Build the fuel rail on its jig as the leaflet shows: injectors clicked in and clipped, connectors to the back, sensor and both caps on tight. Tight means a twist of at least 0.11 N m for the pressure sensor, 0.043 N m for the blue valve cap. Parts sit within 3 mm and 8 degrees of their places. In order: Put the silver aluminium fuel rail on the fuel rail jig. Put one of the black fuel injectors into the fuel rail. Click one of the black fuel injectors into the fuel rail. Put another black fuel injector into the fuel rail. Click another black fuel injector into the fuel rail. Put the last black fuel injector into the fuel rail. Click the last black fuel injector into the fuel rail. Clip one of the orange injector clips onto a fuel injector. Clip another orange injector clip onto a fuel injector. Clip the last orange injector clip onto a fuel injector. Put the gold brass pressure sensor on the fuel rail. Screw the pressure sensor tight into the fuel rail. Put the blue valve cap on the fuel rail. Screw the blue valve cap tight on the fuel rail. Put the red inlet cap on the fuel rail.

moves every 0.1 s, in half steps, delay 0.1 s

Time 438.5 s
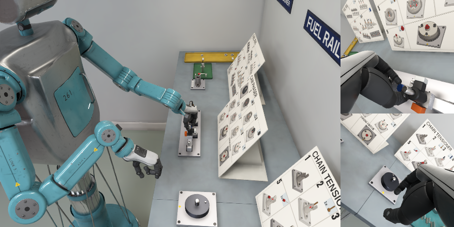C535 R472668400500600500599500489022t515521624i515573625m506543574e393648363 L512689491500600499435499424010t515471624i515435625m507458572e439640520

Lm499499502
Lt500498500
Lt500495500i500504500
hold
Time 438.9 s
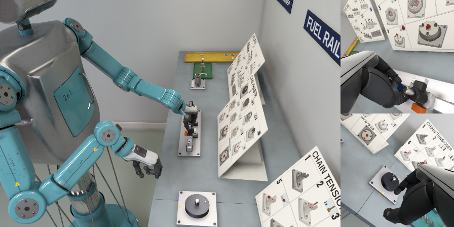C535 R472668400500600500599500489022t515521624i515573625m506543574e393648363 L512689491500600500434499425008t515469624i515435625m506457574e439639520

L500502500500502500500t500496500
Lt500501500i500504500
L499502503i500504500
L499502503500504500500i501504500
